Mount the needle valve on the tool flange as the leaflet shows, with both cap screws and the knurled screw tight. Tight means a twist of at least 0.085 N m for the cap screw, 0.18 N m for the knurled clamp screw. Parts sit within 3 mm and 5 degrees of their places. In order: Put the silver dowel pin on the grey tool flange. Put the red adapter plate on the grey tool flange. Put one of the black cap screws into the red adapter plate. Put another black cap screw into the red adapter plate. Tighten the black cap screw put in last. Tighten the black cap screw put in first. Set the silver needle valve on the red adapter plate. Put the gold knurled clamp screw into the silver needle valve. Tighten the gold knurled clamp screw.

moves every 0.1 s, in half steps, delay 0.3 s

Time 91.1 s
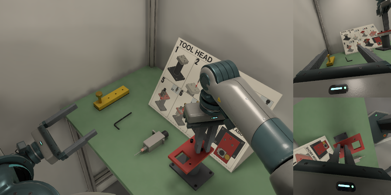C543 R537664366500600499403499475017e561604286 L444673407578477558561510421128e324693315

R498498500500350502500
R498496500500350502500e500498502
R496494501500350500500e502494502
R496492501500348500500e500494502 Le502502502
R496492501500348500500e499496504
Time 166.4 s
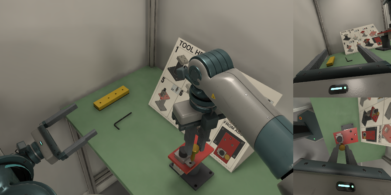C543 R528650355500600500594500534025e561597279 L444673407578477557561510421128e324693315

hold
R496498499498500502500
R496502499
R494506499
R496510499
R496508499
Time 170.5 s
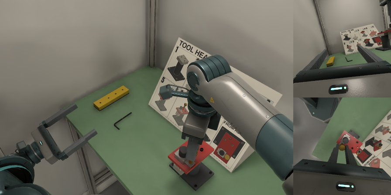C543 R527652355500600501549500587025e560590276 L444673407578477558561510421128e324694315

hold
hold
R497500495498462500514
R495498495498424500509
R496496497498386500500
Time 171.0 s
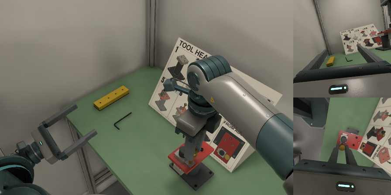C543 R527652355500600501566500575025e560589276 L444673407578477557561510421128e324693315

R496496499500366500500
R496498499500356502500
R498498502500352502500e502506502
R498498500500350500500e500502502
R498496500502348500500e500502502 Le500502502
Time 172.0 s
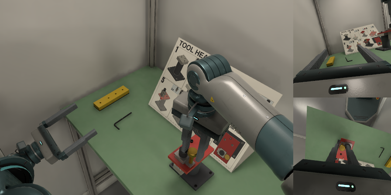C543 R527652354499600499419500558034e560592277 L444673407578477557561510421128e324694315

R496498499500348502500e500506502
R496498499500348502500 Le499506504
R498498500500350500500
R498496500502350500500
R496498499500350500500
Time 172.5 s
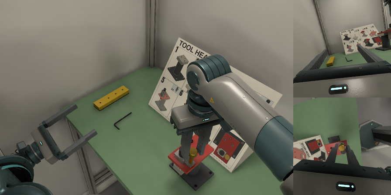C543 R527652354500600499410499457034e561593278 L444673407578477558561510421128e324693315

R496498499500348502500
R498498500500348502500
R498498500500348502500e500506500
R498498500500350500500
R496498497500350500500
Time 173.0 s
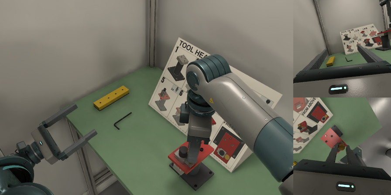C543 R527652354500600499493499400034e561595278 L444673407578477557561510421128e324693315

R496496499500350500500
R498498500500348500500e500506502
R498498502502348500500e500504500 Le502496498
R498498502502352500500e500504498
R498496502500388500500
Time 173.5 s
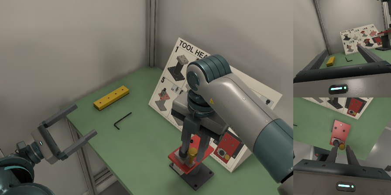C543 R527652354500600499583500445034e561597278 L444673407578477558561510421128e324694316

R498498500500432500500
hold
hold
hold
hold
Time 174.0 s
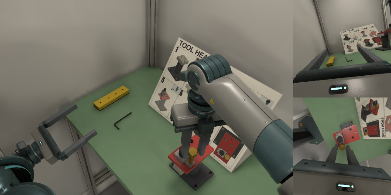C543 R527652354500600500598500522034e561598278 L444673407578477557561510421128e324693315

R496498499500546500466
R496500499500590500500
R494500499500628500500e500494498
R494500499498642498500e500492500 Le502502502
R494500499498648500500e500490502
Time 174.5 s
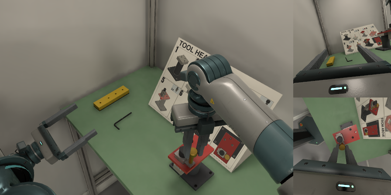C543 R527652354500600500599500513025e561598278 L444673407578477557561510421128e324693315

R494500499498650500500e500494502
R496500499498652500500e500494502
R496500501498652500500e499494506
R496500501498652498500e501494504
R496502499498650498500e499494504 Le502502502
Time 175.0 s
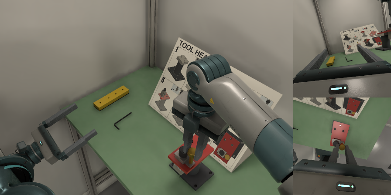C543 R527652354500600500565500424025e561596278 L444673407578477558561510421128e324693315

R496502499498650498500e499494504
R496502499498650500500e500494500
R496500499500652500500e498494500
R496500499500652500500e500494500 Le502498500
R496500499500652500500e500496498
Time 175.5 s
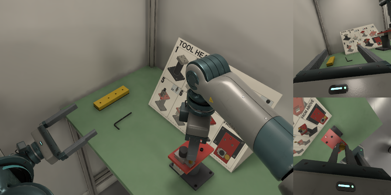C543 R527652355500600499456499410025e561595278 L444673407578477558561510421128e324694315

R496500499498652500500e500494500
R496500497498652500500e500494500 Le500500500
R496500497498650500500e498494500
R496500497498650500500e500494498 Le502500502
R496502497498650498500e500494500
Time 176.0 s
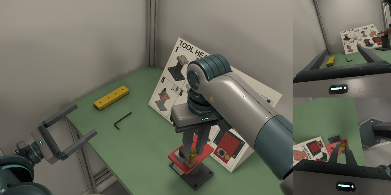C543 R527652355500600499401499485025e561593278 L444673407578477557561510421128e324693315

R494502497498652498500e500494500
R494502497498652498500e500494500 Le502498500
R494502497498652500500e500496498
R494502497498650500500e500496498
R494502497498650500500e500494498
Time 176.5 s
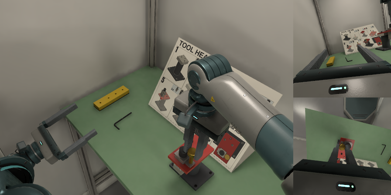C543 R527652355500600500438500579025e560592278 L444673407578477558561510421128e324693315

R494502497498650500500e500494500
R494502497498648500500e500494500
R494502499498614500500
R494502499498568500500
hold
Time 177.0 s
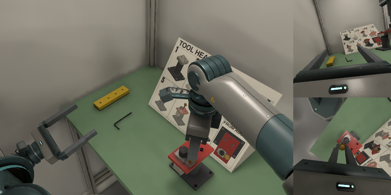C543 R527652354500600500538500592025e560591277 L444673407578477557561510421128e324693315

hold
hold
hold
R494500499500454502515
R494500499500410502509
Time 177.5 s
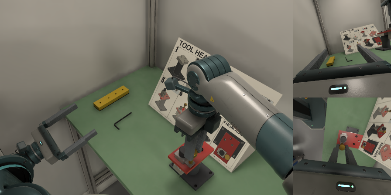C543 R527652354500600500571500570025e560590277 L444673407578477557561510421128e324693315

R494500499500372502500
R498496500500356500500e500504500
R498496500502350500500e500502500 Le499506504
R498496500502350500500e500504498
R496498499500350502500e502506500
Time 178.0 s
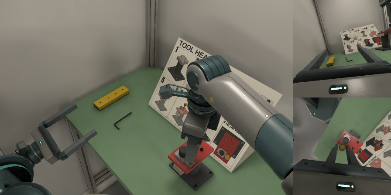C543 R527653354499600499531501595034e560591277 L444673407578477558561510421128e324693315

R496500499500350502500e502508502
R496500499500348502500e502508502
R496498499502348500500e500508500
R496498499502348500500e500508500
R498498500502350500500e500508500
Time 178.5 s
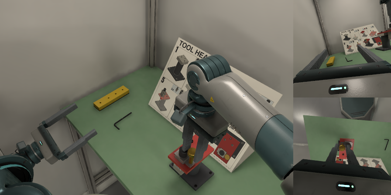C543 R527653354499600499433500574034e560592278 L444673407578477557561510421128e324693315

R498496500500350500500e502508502
R498496500500350500500e500506502 Le502502502
R498498500500348500500e500506502
R498498498500348502500e500508500 Le499508504
R496496499500348502500e500508502
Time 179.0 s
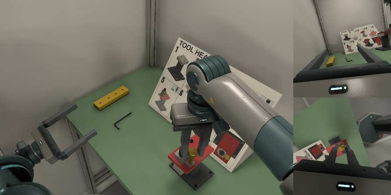C543 R527653354500600499403500478034e561593278 L444673407578477557561510421128e324693315

R496496499500350502500e500508500 Le502498500
R496500499500350500500e502508500
R496500499500348500500e500508500 Le502494498
R496500499500348500500e502508500
R496500499500348500500e500508500 Le500506502
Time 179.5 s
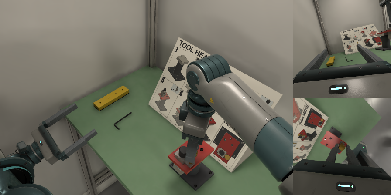C543 R527652354500600499472499404034e561595278 L444673407578477557561510421128e324694316

R498498500500350502500e500508502
R498498500500350500500e500508502
R498496500500350500500e500506502
R498496500500348500500e500506500 Le502498500
R498498500500352500500e500506502
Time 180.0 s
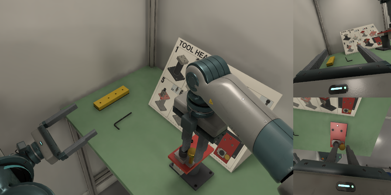C543 R527653354500600499570500429034e561596278 L444673407578477558561510421128e324693315

R498498500500386500500 Le502496500
R496498499500432500500
hold
hold
R498500500
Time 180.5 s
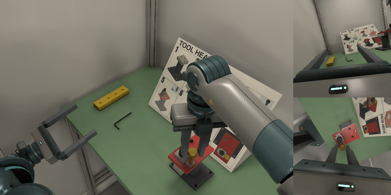C543 R527653354500600499599500517034e561597278 L444673407578477557561510421128e324694316

hold
hold
R496498499500546500466
R496496499500590500500
R496496499500628500500
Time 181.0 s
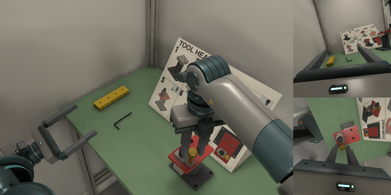C543 R527653354500600500597500524034e561597278 L444673407578477557561510421128e324693315

R496496499500642500500
R496496499500648500500
R496496499500650500500e498490500
R498496500498650500500e500488500 Le502502502
R498496500498652498500e500488502
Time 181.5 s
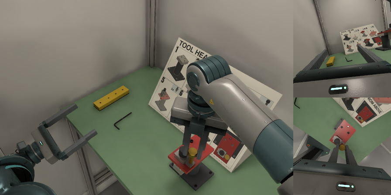C543 R527653354500600500590500457025e561597278 L444673407578477558561510421128e324693315

R498496500498652498500e500492502 Le504494499
R498496500498652498500e499492504
R498496500498650498500e499492504
R498496500498650498500e500492502 Le502498500
R498496500498652498500e499492504
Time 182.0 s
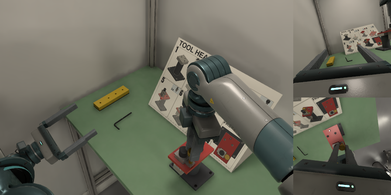C543 R527653355500600499507499400025e561596278 L444673407578477558561510421128e324694316

R498496500498652498500e500492500 Le502496500
R498496500498652498500e500492500
R498496500500650498500e500494500 Le502498500
R498496500500650498500e500494498
R498496498500652498500e498492498
